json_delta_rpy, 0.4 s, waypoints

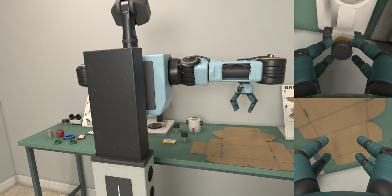R 378 -461 960, 0 0 -100, 34 94 0, 50, tips 19 -33 131, 19 33 131, -19 33 131, -19 -32 131. L 584 53 978, 12 0 -99, -13 99 -1, 35, tips 19 26 131, 19 -26 131, -19 -26 131, -19 26 131. Base. Camera -751 -347 1262, 92 33 -20, 32 -94 -7

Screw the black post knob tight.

{"right": {"position": {"x": 0.1, "y": -0.2, "z": -0.1}, "thumb": {"thumb_x": 0.0, "thumb_y": -0.4, "thumb_z": 0.0}, "index": {"index_x": 0.0, "index_y": -0.1, "index_z": 0.0}, "middle": {"middle_x": 0.0, "middle_y": -0.3, "middle_z": 0.0}, "ring": {"ring_x": 0.0, "ring_y": -1.0, "ring_z": 0.0}}, "left": {"position": {"x": -0.3, "y": -0.5, "z": -0.3}, "rotation": {"roll": -5.8, "pitch": 2.2, "yaw": 49.9}, "thumb": {"thumb_x": 0.0, "thumb_y": -0.1, "thumb_z": 0.0}, "index": {"index_x": 0.0, "index_y": -0.1, "index_z": -0.1}, "middle": {"middle_x": 0.0, "middle_y": 0.2, "middle_z": 0.0}, "ring": {"ring_x": 0.0, "ring_y": -0.1, "ring_z": 0.1}}}
